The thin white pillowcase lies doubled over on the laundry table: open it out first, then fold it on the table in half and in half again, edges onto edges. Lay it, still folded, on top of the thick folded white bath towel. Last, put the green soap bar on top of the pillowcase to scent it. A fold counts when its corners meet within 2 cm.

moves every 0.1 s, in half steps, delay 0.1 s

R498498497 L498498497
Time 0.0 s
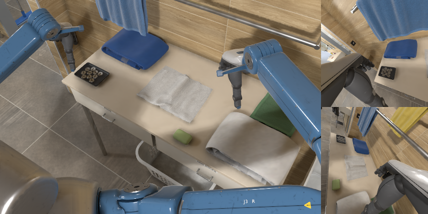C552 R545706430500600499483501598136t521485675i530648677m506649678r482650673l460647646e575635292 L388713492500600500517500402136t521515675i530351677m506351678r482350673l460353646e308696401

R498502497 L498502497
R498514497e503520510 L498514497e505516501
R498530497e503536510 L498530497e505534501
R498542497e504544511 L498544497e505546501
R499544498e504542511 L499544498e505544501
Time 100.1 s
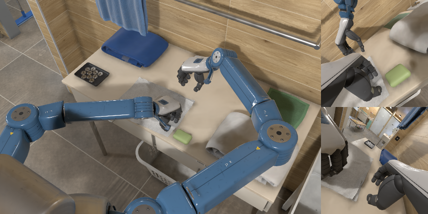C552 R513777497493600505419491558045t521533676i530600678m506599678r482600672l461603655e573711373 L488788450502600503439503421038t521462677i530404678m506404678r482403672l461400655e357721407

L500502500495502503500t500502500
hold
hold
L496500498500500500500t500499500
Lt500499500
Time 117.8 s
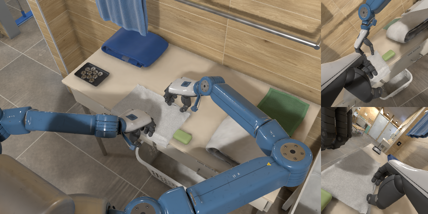C552 R496788475486599510420483557045t522534677i530600678m506599678r482600672l461603655e580715358 L460776424503600505439506421046t521467677i530400678m505400678r482400672l461397655e326720406

hold
hold
hold
Rt500500501
hold
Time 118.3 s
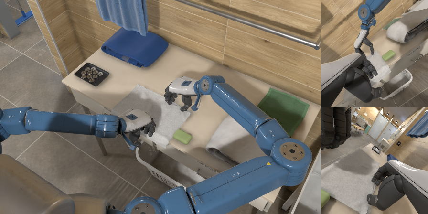C552 R496788475486599510420483557046t521533676i530600678m506599678r482600672l461603655e580715358 L460776424503600505439506421046t521467677i530400678m505400678r482400672l461397655e326720406

hold
hold
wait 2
R503498505
R505498513
R508498516
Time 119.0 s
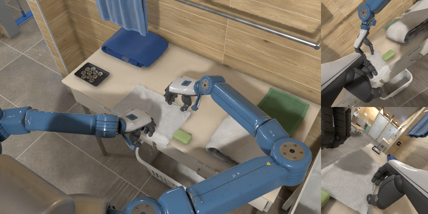C552 R497788477486599510420483557045t521533677i530600678m506599678r482600672l461603655e580715359 L460776424503600505439506421046t521467677i530400678m505400678r482400672l461397655e326720406

R506498515t500500499
R509496515
R509496515
R508496516
R505496516t500500501
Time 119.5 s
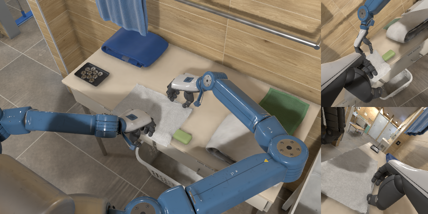C552 R500788482486599510420483557045t522533676i530600678m506599678r482600672l461603655e579716362 L460776424503600505439506421046t521467677i530400678m505400678r482400672l461397655e326720406

R506496515
R509498515
R509498515
R506496515
R506496515
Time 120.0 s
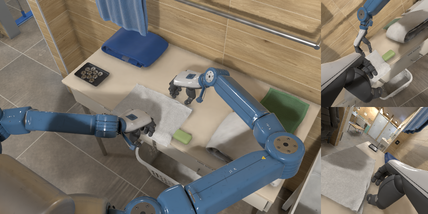C552 R502788487486599510420483557045t522533677i530600678m506599678r482600672l461603655e577716365 L460776424503600505439506421046t521467677i530400678m505400678r482400672l461397655e326720406

R506496515e491494520
R502496508e492496514
hold
hold
hold
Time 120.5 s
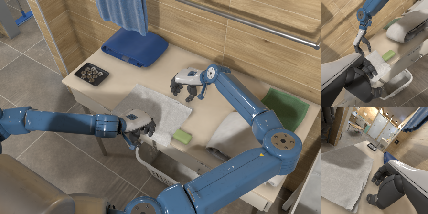C552 R503788489486599510420483557045t522533677i530600678m506599678r482600672l461603655e576716367 L460776424503600505439506421046t521467677i530400678m505400678r482400672l461397655e326719406

R499498498
hold
hold
hold
R496490498 L497498502500508500500
R495482499499500498500 L492498507500520500500
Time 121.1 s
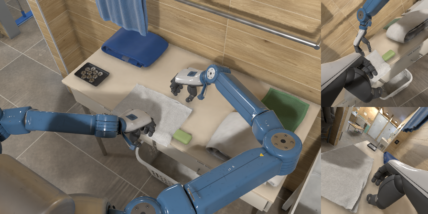C552 R503788489486599510420483557045t522533677i530600678m506599678r482600672l461603655e576716367 L460776424503600504438506422046t521467677i530400678m505400678r482400672l461397655e325720406

R493478500498500497500 L490498511500528500500
R489476502497500495500 L487496513500532500500
R484476500497500495500 L486496515500534500500
R478476499497500495500 L488496514498536501500
R474484495497498495500 L488498514498536501500
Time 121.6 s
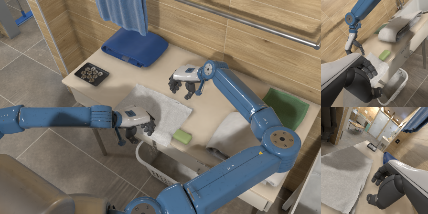C552 R501782490489599508419487557045t522533677i530600678m506599678r482600672l461603655e575714370 L457776428503600504418504443046t521467677i530400678m505400678r482400672l461397655e318719404

R466490494497498495500 L488498514500536500500e484498496
R464494494497500495500 L488498514499536498500
R461496493497500495500 L487496517499536498500
R460496491497500495500 L487496517500536500500
R461496493497500495500 L489498516498534501500
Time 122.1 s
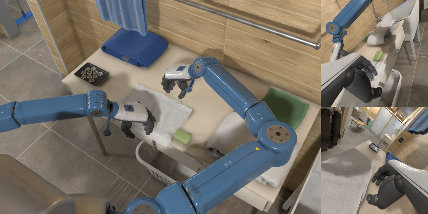C552 R492781489494600504418493557045t522533677i530600678m506599678r482600672l461603655e572713375 L454776433503600502403503474046t521467677i530400678m505400678r482400672l461397655e315719404

R461496493497500495500e483490526 L488498514498534501500e511514503
R463498492497500495500 L488496514500536500500e518522503
R465500493497500495500 L488496514500536500500e526526505
R468504493498498497500 L489498513498534501500
R475514494 L489500516499534503500
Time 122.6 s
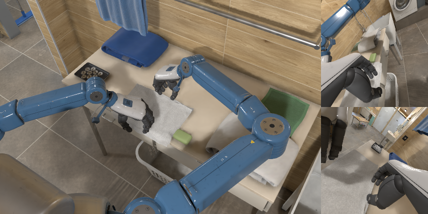C552 R483782488499600501418499558045t522533677i530600678m506599678r482600672l461603655e568710380 L451776437503600501400503509046t521467677i530400678m505400678r482400672l461397655e319724404

R485516495499500498500 L489496516499536503500
R490518494 L489496513499536503500
R492516495 L491498512499536503500
R495514496 L489498513499532503500
R496512498 L490498511499528503500e545496508
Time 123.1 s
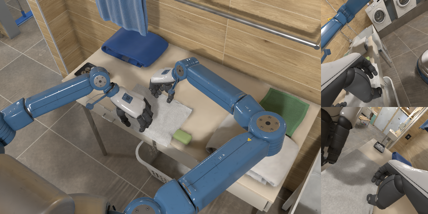C552 R480787487500600500418500557045t522533677i530600678m506599678r482600672l461603655e567712381 L448776442502600500409502542046t521467677i530400678m505400678r482400672l461397655e328728406

R496508498 L491498508499522503500
R496504498 L493496504501514502500
L496496500501506502500
R498498497
hold
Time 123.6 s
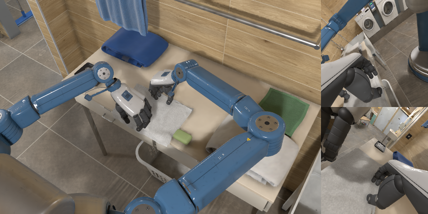C552 R479789487500600500418500557045t522533677i530600678m506599678r482600672l461603655e567712382 L447776444501600500416501555046t521467677i530400678m505400678r482400672l461397655e332727406

L499498498
hold
R499500498
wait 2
R498502497
hold
Rt499499500
Rt499499499
hold
R500500500 L500498500
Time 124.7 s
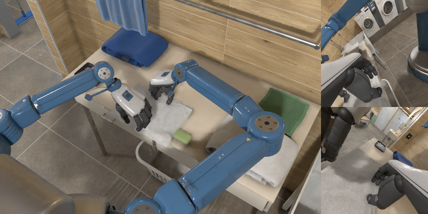C552 R479789487500600500418500557045t521533676i530600678m506599678r482600672l461603655e567712382 L447776444501600500416501555046t521467677i530400678m505400678r482400672l461397655e332727406

R505500509i500501500r500499500l500499500 L505500509
R509500515t500504500i500499500m500499500r500495500l500496500 L510502517
R512500521t501508499i500497499m500498499l500495500 L514502524
R514500524t501509499i500496500m500497499 L515502526e542480508
R513500525r500498500 L515504526501500502500e538466505
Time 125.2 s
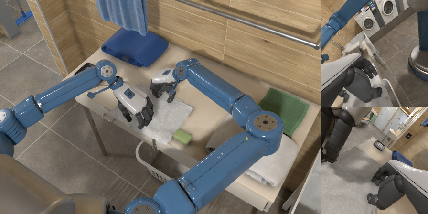C552 R482790491500600500418500557039t522538675i530598677m506598677r482596672l461599655e565713384 L450777448501600499416501555046t521467677i530400678m505400678r482400672l461397655e339725407

R513498525t500501500l500499500 L514502527
R513498525t499498501m500499501r500498500l500498500 L513502525
R513498525t499497501r500498500l500497500 L513502525
R512498523t499497501i500501500r500498500 L514502524
R512498521m500499500r500498500l500498500 L512502521
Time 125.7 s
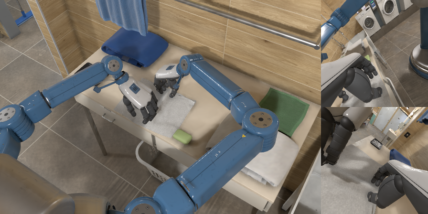C552 R486790499500600500418500557035t522540676i530596677m506596678r482593672l461596655e563713388 L454778456500600499416501555046t521467677i530400678m505400678r482400672l461397655e348722408

R506498510 L506500510
Rt499498500 L501498502
hold
hold
L518500483512500500500
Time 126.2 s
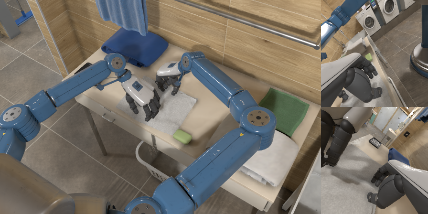C552 R487789501500600500418500557036t522538676i530597677m506595678r482592672l461595655e562714388 L456779459500600500416500555046t521467677i530400678m505400678r482400672l461397655e351722408

L539504468522500501500e496488500
Rt500498501 L552508458526500501500
R501498497 L548512460525500499500
L533520473517500497500
L513526487
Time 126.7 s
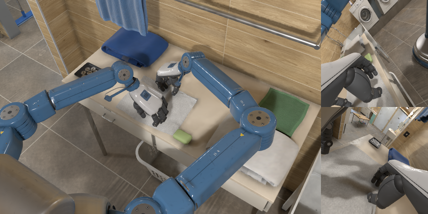C552 R487789501500600500418500557037t522538676i530597677m506595678r482592672l461595655e562714388 L466782452499598519416489553046t521467677i530400678m505400678r482400672l461397655e349720408

L501518495
hold
R498500497
hold
hold
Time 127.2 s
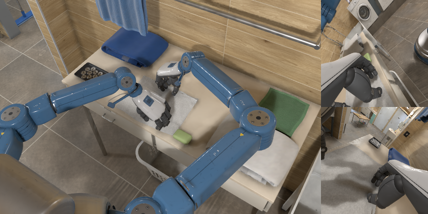C552 R487789501500600500418500557038t522537677i530597677m506595678r482592672l461595655e562714388 L468785451500598519416489553046t521467677i530400678m505400678r482400672l461397655e349722408

hold
L499500498
L499502498
L498502497
L498502497
L499502498
L499502498
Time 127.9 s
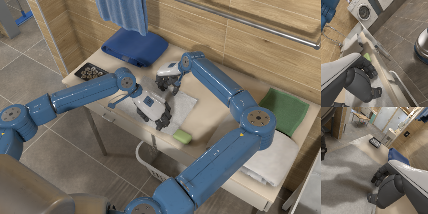C552 R487789501500600500418500557038t522537677i530597677m506595678r482592672l461595655e562714388 L468786451500598519416489553046t521467677i530400678m505400678r482400672l461397655e349723408

L498502497
L498502497
L499502498
R499496498 L499498498
hold
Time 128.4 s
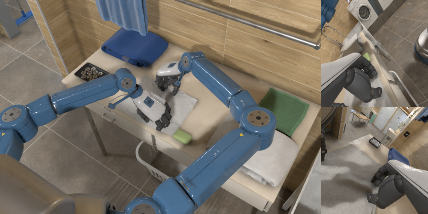C552 R487789501500600500418500557038t522537677i530597677m506595678r482592672l461595655e562714388 L468787451500598519416490553045t521467677i530401678m505400678r482400672l461397655e349723408

hold
R498498497
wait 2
L502498496
L507498496i500499501
L511498496
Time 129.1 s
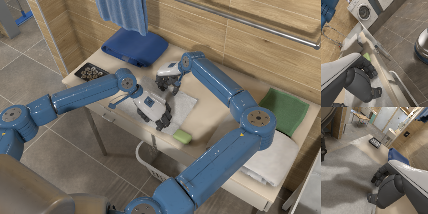C552 R487789501500600500418500557038t522537677i530597677m506595678r482592672l461595655e562714388 L469787451500598519416489553045t521467677i530401678m505400678r482400672l461397655e350723408

L511498496
L511498496
L510498497
hold
Li501498500
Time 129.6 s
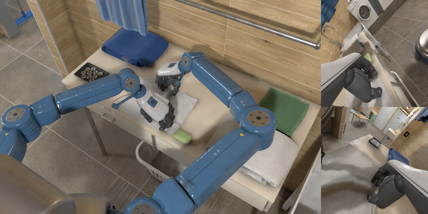C552 R487789501500600500418500557038t522537677i530597677m506595678r482592672l461595655e562714388 L471787451500598519416489553045t521467677i530401678m505400678r482400672l461397655e353723408

hold
hold
R498490497 L498482497
R498482497 L496466500498500501500i500499500
R498476497 L482464517493500500500i499500500
R496472498t500497500i500502501m500505500r500509500l500509500 L467476534486500499500i499501500
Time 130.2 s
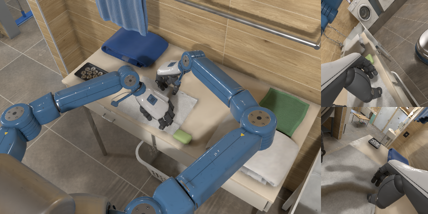C552 R487787501500600500418500557038t522536677i530597677m506595678r482592672l461595655e562713388 L470782452500599517416491554046t521467677i530399678m505400678r482400672l461397655e353721408

R491474501 L457488544481500500500
R488478503500498500500 L457494544479500501500e540508497
R489482502t500499500 L463498536482500501500e542502496
R491484501 L473498525487500501500e542500496
L486496511e534500498
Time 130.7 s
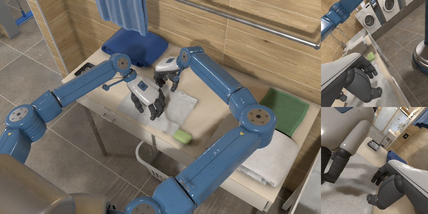C552 R485782502500600500418500557045t521534677i530599678m506600678r482601672l461603655e561712389 L460780462501600500416501555046t521467677i530400678m505400678r482400672l461397655e358723407

R496494498 L496496500e522498498
hold
hold
R498514497500496500500 L499514498500498500500
R498530497500492500500 L499530498500496500500
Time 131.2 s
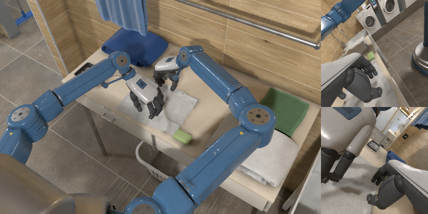C552 R485783502500600500417500556045t521533677i530599678m506600678r482601672l461603655e561712389 L460781463500600500416501554046t521467677i530400678m505400678r482400672l461397655e359723407

R499534498503492501500 L499534498500496500500
R499526498503494501500 L499524498502496499500
R498512497500496500500 L498512497
hold
L497496495500500500500
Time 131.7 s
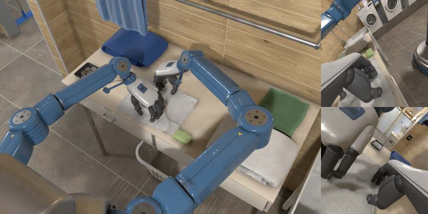C552 R484789502499600500414499551045t521533677i530599678m506600678r482601672l461603655e560715390 L460787463500600500415500552046t521467677i530400678m505400678r482400672l461397655e358727407

hold
hold
R499500498 L499500498
R499502498 L499502498
R498504497 L498504497
R498504497 L498504497
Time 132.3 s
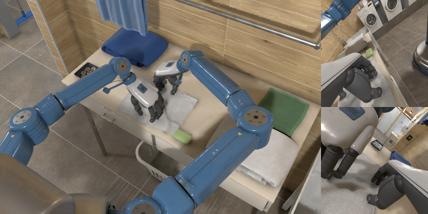C552 R485789502499600500414499551045t522533677i530599678m506600678r482601672l461603655e560715390 L460788463500600499414500552046t521467677i530400678m505400678r482400672l461397655e358727407

L498504497
hold
Lt501499500
Li501500499
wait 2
Ri500501499
Lt501499500
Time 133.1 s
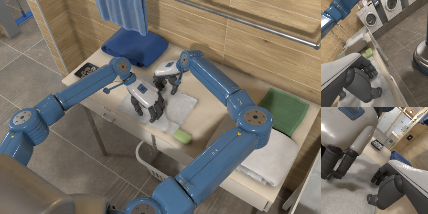C552 R484789502500600500414500551045t521533677i530599678m506600678r482601672l461603655e560715391 L460788463500600500414500552045t521467677i530401677m505400678r482400672l461397655e358727407

R499504498500500500500i500501500 L498504497500500500500i500500501
R499504498499500498500 L498502497502500503500
R498504497498500497500
L498504497
Li499499500
